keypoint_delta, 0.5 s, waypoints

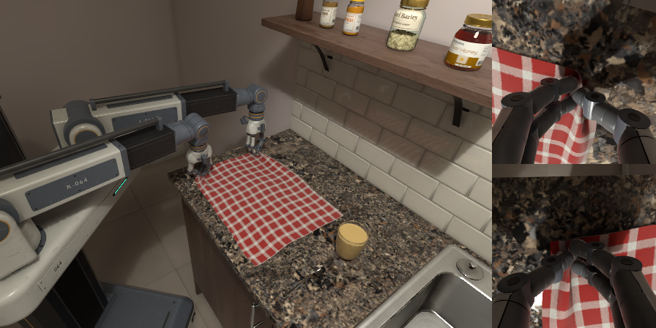R -156 723 881, -5 97 25, 82 -11 56, 0, tips 0 -9 147, 12 4 148, -12 4 147. L 58 725 1026, 3 99 -11, 72 5 70, 0, tips 0 7 146, 12 -4 146, -12 -3 147. Camera 744, 1 61 79, 100 -2 0

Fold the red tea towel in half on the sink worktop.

R511461491499499500499499500t500521489i500483491m500484491 L504460488500501499500501499t500470479i500523487m500526484
